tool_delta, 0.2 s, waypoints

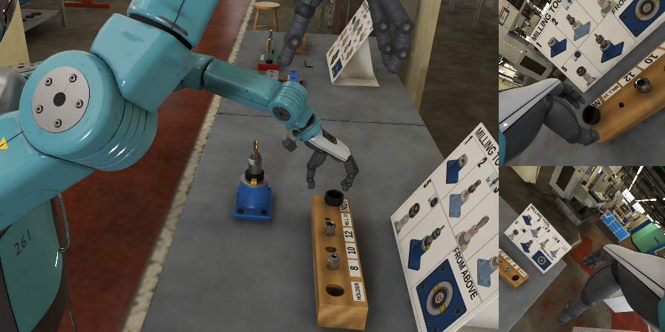R 104 161 559, 0 100 0, 100 0 2, 96, tips 15 -12 123, 21 106 124, 4 106 125. L 198 583 1004, 0 100 10, -100 0 -1, 60, tips 15 -9 124, 21 -84 126, 4 -84 125. Base. Camera 691, 1 48 88, 100 -3 0

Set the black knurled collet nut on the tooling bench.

R500500500 L500497502500489500501t500500500i500500500m500501500
